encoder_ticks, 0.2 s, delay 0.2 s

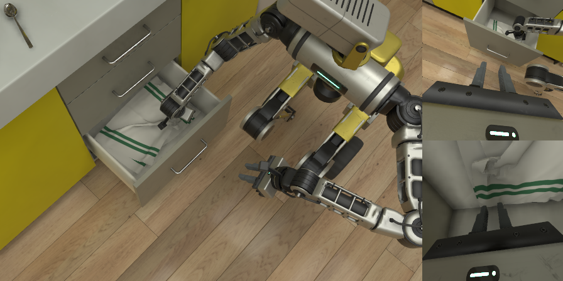R joints 2 31 -12 71 27 -98 -12, 244 -404 205, -48 -10 -87, 21 -98 0, 22. L joints 82 42 -92 118 84 -41 -3, 398 -12 560, 14 -70 -70, -98 -20 0, 28. Torso joints 7. Camera 829 137 1765, -33 -22 -92, -68 73 6
2072,2401,1911,2853,2359,933,1917,22,2986,2529,998,3392,3004,1584,2010,28,7

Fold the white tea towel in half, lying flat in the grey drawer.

2070,2383,1898,2800,2342,993,1914,22,2986,2529,998,3392,3004,1584,2010,28,7
